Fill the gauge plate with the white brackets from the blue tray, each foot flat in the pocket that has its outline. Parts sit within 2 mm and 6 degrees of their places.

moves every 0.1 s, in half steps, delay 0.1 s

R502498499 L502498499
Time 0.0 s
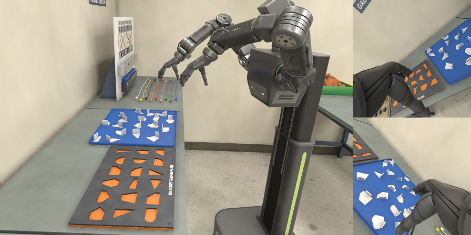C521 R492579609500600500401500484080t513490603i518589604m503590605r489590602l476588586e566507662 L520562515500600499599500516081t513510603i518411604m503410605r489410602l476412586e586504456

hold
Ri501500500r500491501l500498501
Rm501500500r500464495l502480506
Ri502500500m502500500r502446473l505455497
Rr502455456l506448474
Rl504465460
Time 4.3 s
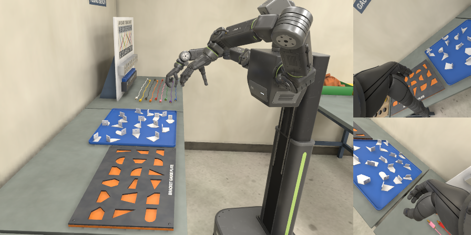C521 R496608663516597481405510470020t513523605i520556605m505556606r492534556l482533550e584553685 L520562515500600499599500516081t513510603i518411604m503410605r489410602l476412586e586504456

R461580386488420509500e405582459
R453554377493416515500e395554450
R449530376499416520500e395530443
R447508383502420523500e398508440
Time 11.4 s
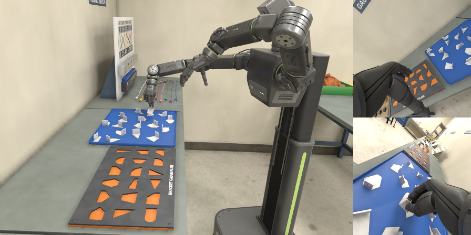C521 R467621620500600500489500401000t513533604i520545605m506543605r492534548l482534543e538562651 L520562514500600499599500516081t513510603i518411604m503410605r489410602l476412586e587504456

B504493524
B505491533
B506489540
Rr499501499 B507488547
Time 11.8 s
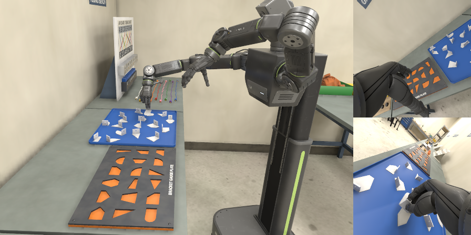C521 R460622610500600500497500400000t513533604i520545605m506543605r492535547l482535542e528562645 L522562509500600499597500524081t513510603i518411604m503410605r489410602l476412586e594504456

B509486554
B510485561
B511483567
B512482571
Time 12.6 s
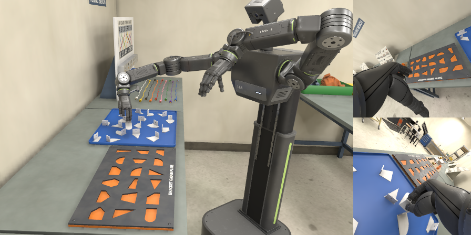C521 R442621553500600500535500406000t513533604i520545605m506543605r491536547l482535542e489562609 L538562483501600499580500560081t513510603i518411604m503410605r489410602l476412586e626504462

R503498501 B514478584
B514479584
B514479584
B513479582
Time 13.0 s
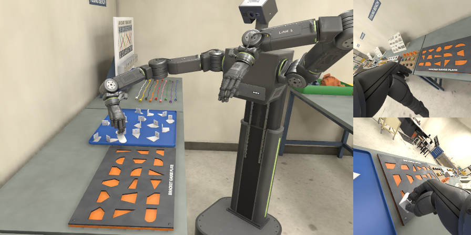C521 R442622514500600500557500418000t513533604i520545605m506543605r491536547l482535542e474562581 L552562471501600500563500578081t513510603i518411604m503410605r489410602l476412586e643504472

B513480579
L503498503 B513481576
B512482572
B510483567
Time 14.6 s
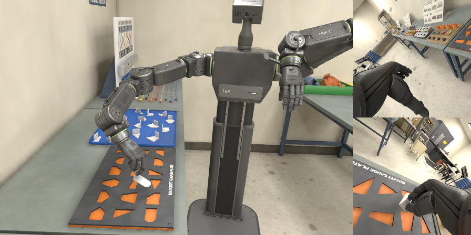C521 R472621442500600500590500457000t513533604i520545606m506544605r491536547l482535542e467562520 L590562458501600500517500599081t513510603i518411604m503410605r489410602l476412586e667504502

hold
hold
hold
hold
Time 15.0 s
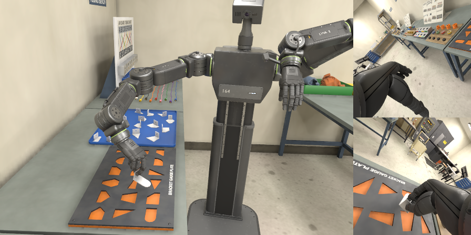C521 R472622442500600500590500457000t513533604i520545606m506544605r491536547l482535542e467562520 L590562458501600500517500599081t513510603i518411604m503410605r489410602l476412586e667504502

R510496488499510498500
R518498474500522496500
R523498466500534494500
R524498467499544492500
R521498471496548491500
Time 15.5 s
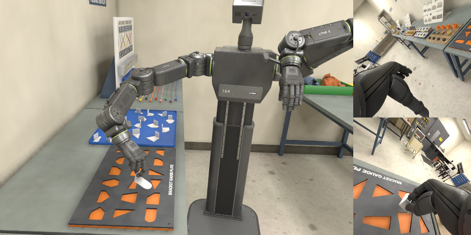C521 R475622438502600500584498446000t513533604i520545606m506544605r491536547l482535542e467563519 L590562458501600500517500599081t513510603i518411604m503410605r489410602l476412586e667504502

R518496474496550491500
R515498477496552491500
R517498477495552491500
R517498477495552491500e488488513
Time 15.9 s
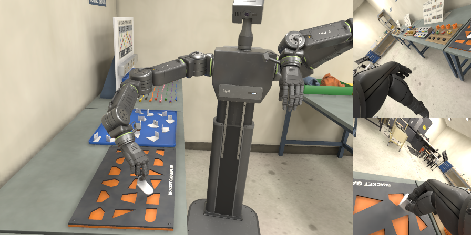C521 R478622433507600498566494425000t513533604i520545606m506544605r491536547l482535542e465563522 L590562458501600500517500599081t513510603i518411604m503410605r489410602l476412586e667504502

R517496477495550491500
R517496477493550492500
R517498478493550492500
R519496476491552493500
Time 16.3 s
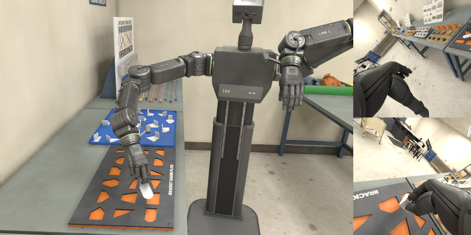C521 R480622429510599493542489410000t513533604i520545606m506544605r491536547l482535542e463560524 L590562458501600500517500599081t513510603i518411604m503410605r489410602l476412586e667504502

R519498478491552493500
R521496475491552493500
R521500475491550493500
R523510470492546495500e529476463 Le499502498
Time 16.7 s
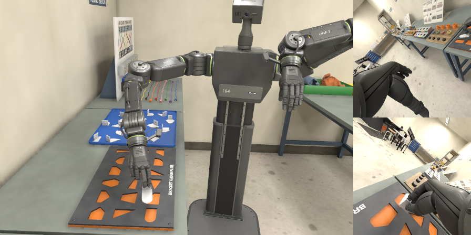C521 R482622425510598486515484402000t513533604i520545606m506544605r491536547l482535542e465553521 L590562458501600500517500599081t513510603i518411604m503410605r489410602l476412586e667504502

R528524466492538495500e532506465
R522538473494526496500
R515544484
R506534493497508499500
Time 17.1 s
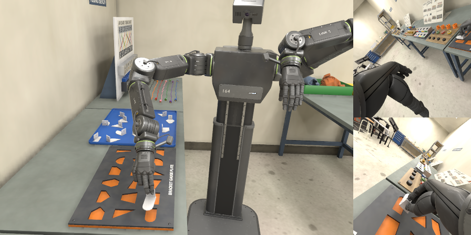C521 R486625420510598481496481402000t513533604i520545606m506544605r491536547l482535542e468554517 L590562458501600500517500599081t513510603i518411604m503410605r489410602l476412586e667504502

hold
hold
hold
hold
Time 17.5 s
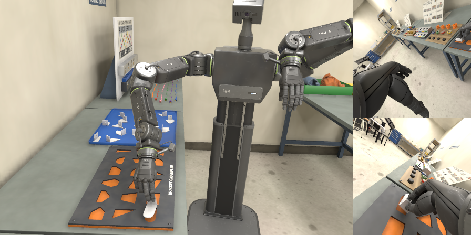C521 R486630419510597479493480402000t513533604i520545606m506544605r491536547l482535542e469558516 L590562458501600500517500599081t513510603i518411604m503410605r489410602l476412586e667504502

hold
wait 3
R501500504496492500500
R500502504492484501500
R500504504489478500500
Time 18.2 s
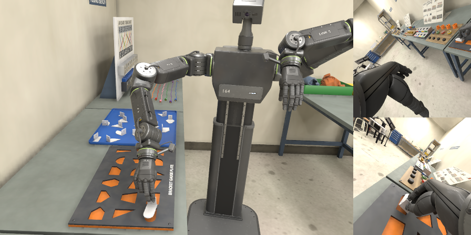C521 R486630419510597478496478402000t513533604i520545606m506544605r491536547l482535542e469558516 L590562458501600500517500599081t513510603i518411604m503410605r489410602l476412586e667504502

R500504504487476501500
R500506504489482500500
R500506504492488501500
R501510504496494500500
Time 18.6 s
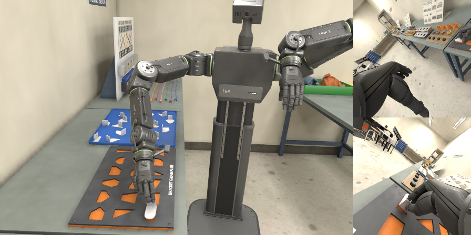C521 R486631419513596474507473404000t513533604i520545606m506544605r491536547l482535542e470556515 L590562458501600500517500599081t513510603i518411604m503410605r489410602l476412586e667504502

R501512504
R500510506
R499506509
R501502508502500506500
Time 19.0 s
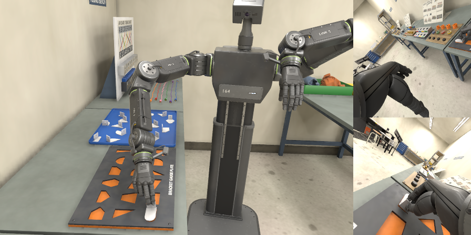C521 R486633419513595473508472404000t513533604i520545606m506544605r491536547l482535542e471556514 L590562458501600500517500599081t513510603i518411604m503410605r489410602l476412586e667504502

R502500506505500509500
R505500502507500512500
R507500502507500512500
R508502499505500513500
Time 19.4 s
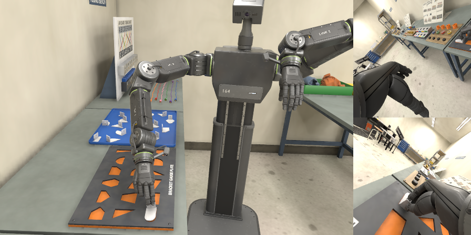C521 R486634419508597476509476403000t513533604i520545606m506544605r491536547l482535542e471556514 L590562458501600500517500599081t513510603i518411604m503410605r489410602l476412586e667504502

R507504497504500511500
hold
hold
R503500503501500502500
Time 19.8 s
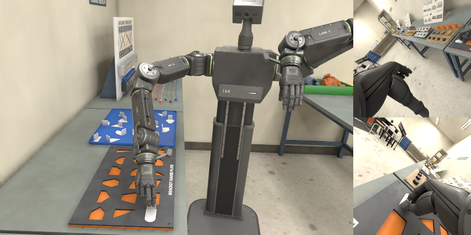C521 R486634419504598478510478403000t513533604i520545606m506544605r491536547l482535542e472557513 L590562458501600500517500599081t513510603i518411604m503410605r489410602l476412586e667504502

hold
Rt499512495i499495497
hold
Rt499506498i499497499m499497498
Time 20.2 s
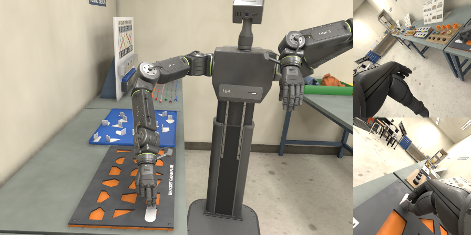C521 R486634419503598478511478403000t513533604i520545605m506544605r491536547l482535542e472557513 L590562458501600500517500599081t513510603i518411604m503410605r489410602l476412586e667504502

Rt501500500i500500501m500500501
Rt500499500i500501501m500501500
Rt500498500i500502500m500502500
Rt500498500i500502499m500502499
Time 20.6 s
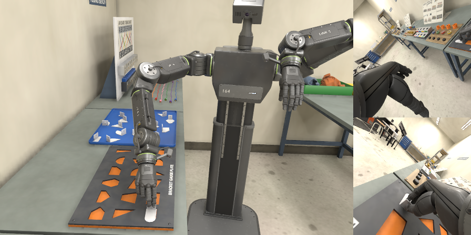C521 R486634419503598478510478403002t513532604i520547606m505545606r491536547l482535542e472557513 L590562458501600500517500599081t513510603i518411604m503410605r489410602l476412586e667504502

Rt500497500i500503500m500503500
Rt500492500i500508500m500509500r500499503l500499502
R503498503t500492500i500508500m500509500l500498504
Rt500494500r500498506l500499503
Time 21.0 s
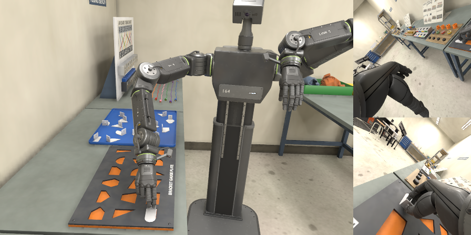C521 R486634418503598478510478403015t513525604i520553606m505553606r491535549l482534544e472557513 L590562458501600500517500599081t513510603i518411604m503410605r489410602l476412586e667504502

Rr500499503l501499505
hold
Rr500500502
Re501508497
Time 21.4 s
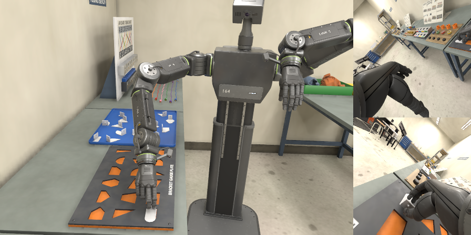C521 R486634418503598478510478403020t513523604i520556606m505555605r491534552l482533549e472557513 L590562458501600500517500599081t513510603i518411604m503410605r489410602l476412586e667504502

Rl500500501
R501486504r500500502l500500501e494506507
R500466506e486494514
R493450522500502500500e469488531
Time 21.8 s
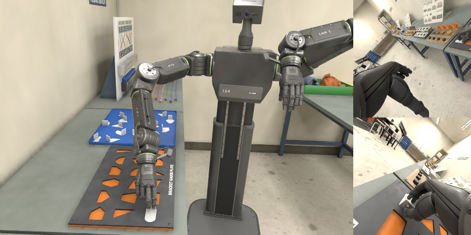C521 R486633418503598478510478403020t513523604i520556606m505556605r491534555l482533550e471558514 L590562458501600500517500599081t513510603i518411604m503410605r489410602l476412586e667504502

R479446551501508502500
R463456582504514505500
R449472607505522507500
R441484621505528509500
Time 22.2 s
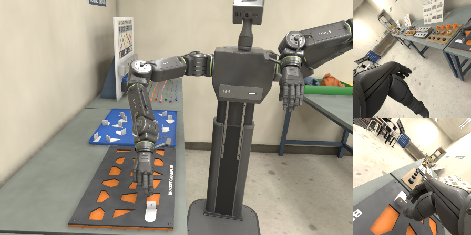C521 R481626429500598480505480402020t513523604i520556606m505556605r491534555l482533550e461556526 L590562458501600500517500599081t513510603i518411604m503410605r489410602l476412586e667505502

R437494627505530509500
R436496629507532508500
R436500629507532508500
R436500629509532507500e469488604
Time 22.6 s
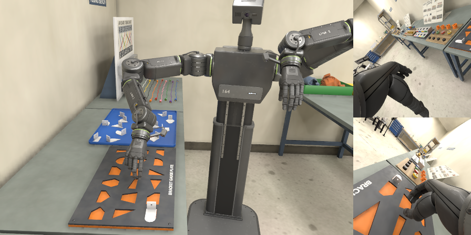C521 R472625446493598483491482402020t513523604i520556606m505556605r491534555l482533550e454557540 L590562458501600500517500599081t513510603i518411604m503410605r489410602l476412586e667505502

R436502631509532507500
R436500631511532507500
R436500631511534507500
R436500629511534507500
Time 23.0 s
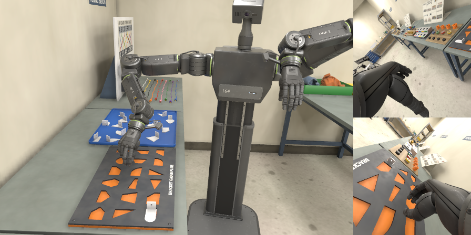C521 R460625469486598490472486405020t513523604i520556606m505556605r491534555l482533550e449555562 L590562458501600500517500599081t513510603i518411604m503410605r489410602l476412586e667504501

R436500629510534505500
R436500629510532505500
R436500629512532504500
R436500629512532504500
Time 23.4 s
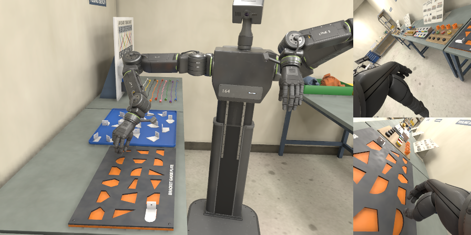C521 R449625489482598497456490411020t513523604i520556606m505556605r491534555l482533550e449553579 L590562458501600500517500599081t513510603i518411604m503410605r489410602l476412586e667504501

R436500629512532504500
R436500629512532504500e529490594
R436500629512534504500e530490589
R436500629512534504500e532492584
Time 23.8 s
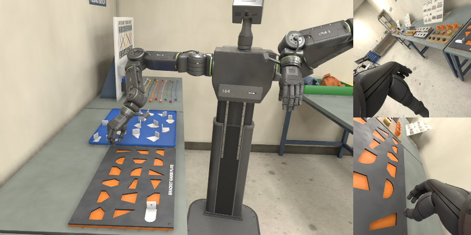C521 R438625510481598507441494419020t513523604i520556606m505556605r491534555l482533550e453551594 L590562458501600500517500599081t513510603i518411604m503410605r489410602l476412586e667505501

R437498627511532502500e536488578
R438498620511530502500e536488572
R445500609509526501500
R456506587507518502500
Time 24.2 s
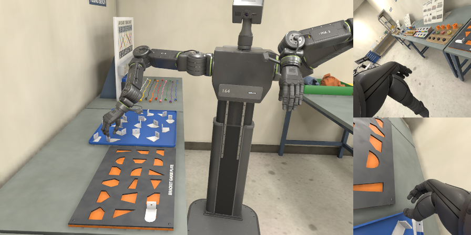C521 R428625529482597516428498430020t513523604i520556606m505556605r491534555l482533550e459550607 L590562458501600500517500599081t513510603i518411604m503410605r489410602l476412586e667504501

R471518560
R484522536504506500500
R494518517
hold
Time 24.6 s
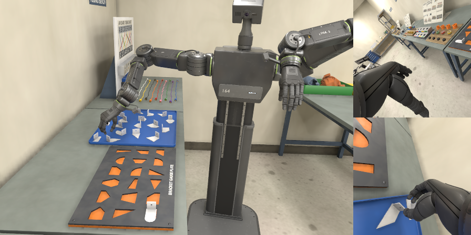C521 R424628537482597519425499434020t513523604i520556606m505556605r491534555l482533550e461549609 L590562458501600500517500599081t513510603i518411604m503410605r489410602l476412586e666504501

R501502504500500500500
hold
hold
R503508501t500503500i500496500m500497500
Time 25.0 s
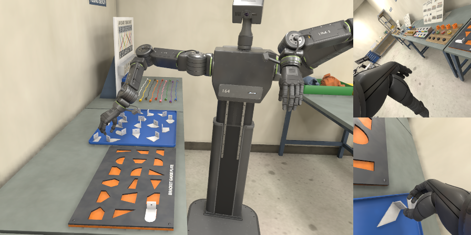C521 R424629537482597519425499434020t513523604i520556606m505556605r491534555l482533550e461549609 L590562458501600500517500599081t513510603i518411604m503410605r489410602l476412586e667504501

R502520499499500503500t500505500i500494500m500495500
R502530499i500494500m500495500
R503532501t499504500i500494500m500494500
R503526501t499504500i500494500m500494500
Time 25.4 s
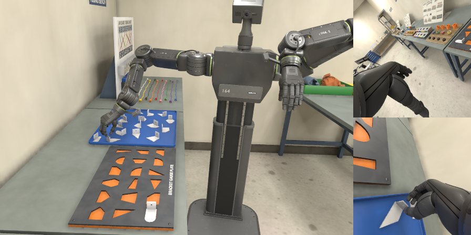C521 R424633537481597519425498434010t513527604i520550606m505550606r491534555l482533550e460550608 L590562458501600500517500599081t513510603i518411604m503410605r489410602l476412586e667504501

R501518502t500504500i500494500m500494500
R503512501t500504500i500494499m500494499
Rt500505500
Rt500502500m500499500
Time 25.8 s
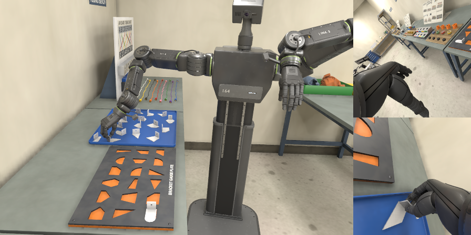C521 R424635537481596518425498434001t512531605i520544605m505544605r491534555l482533550e459551606 L590562458501600500517500599081t513510603i518411604m503410605r489410602l476412586e667504501

Rt501506498i499497499m500498499
Rt502510496i498495499m499495498r500500498l500500498
R503494501t502514494i498494497m499494496l501500498
R503474501t502513495i498493497r500500498
R504452500500498500500t502514495i498493497m500493497r500500498l501501498
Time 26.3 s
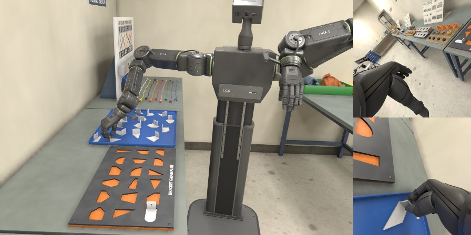C521 R424635537481597518425498434000t513532604i520543605m505543605r491534553l482533548e459550607 L590562458501600500517500599081t513510603i518411604m503410605r489410602l476412586e667504501

R519430493500490500500r500500498
R534422487499480498500r500500498l500500498e523482532
R542436482499468498500
R542458482499458498500r500500498l500500498
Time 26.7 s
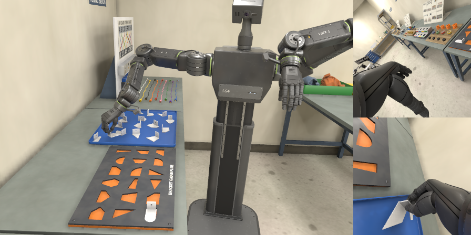C521 R427625535481597517429498429000t513532604i520543605m506543605r492534551l482533546e462547611 L590562458501600500517500599081t513510603i518411604m503410605r489410602l476412586e667505501

R539478483499452498500
R536490482499448498500
R537496484499448498500r500501498l500501498
R537498486499448496500
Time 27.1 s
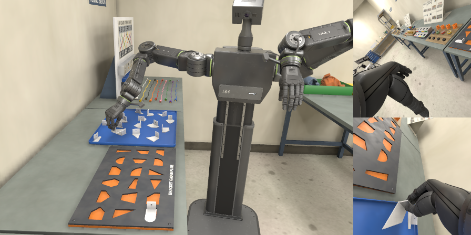C521 R432622532478597512450499413000t513532604i520543605m506543605r492534550l482534545e464543613 L590562458501600500517500599081t513510603i518411604m503410605r489410602l476412586e667505501

R537498486499448496500
R537498484499448496500
R537498484499448498500t501514495r500501499l500501499
R537498484501448497500
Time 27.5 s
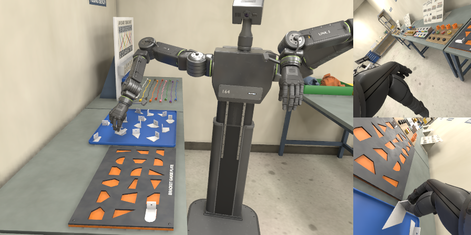C521 R438622529477597505477500403000t513532604i520543605m506543605r492535548l482534543e463537611 L590562458501600500517500599081t513510603i518411604m503410605r489410602l476412586e667505501

R535498485501448497500
R536498487501448497500
R533496485499448498500
R535496485499448498500e484402373
